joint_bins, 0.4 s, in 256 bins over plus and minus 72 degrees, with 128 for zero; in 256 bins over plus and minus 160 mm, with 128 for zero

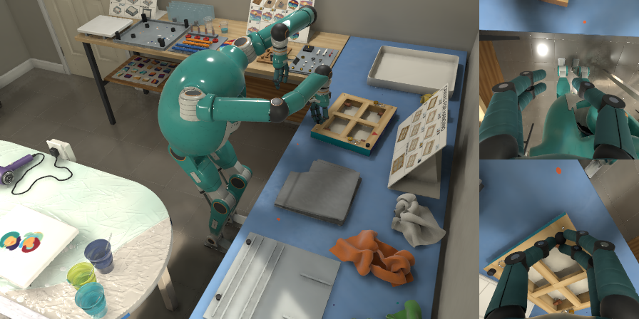R joints 113 13 -69 67 -94 95 116, 482 136 898, 0 -2 -100, -78 62 -1, 6, tips 0 -13 145, 12 14 146, -12 6 143. L joints 123 71 -57 136 -56 97 7, 293 138 1052, 0 1 -100, -1 -100 -1, 40, tips 0 29 146, 12 -28 147, -12 -28 147. Torso joints 412. Base. Camera 868 -1336 2027, -36 65 -67, 90 43 -7

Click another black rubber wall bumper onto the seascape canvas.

128 126 127 125 127 127 127 0 128 128 128 128 128 128 128 128 128 128 128 128 128 128 128 128 82 128 128 128 128 128 128 128 128 128 128 128 128 128
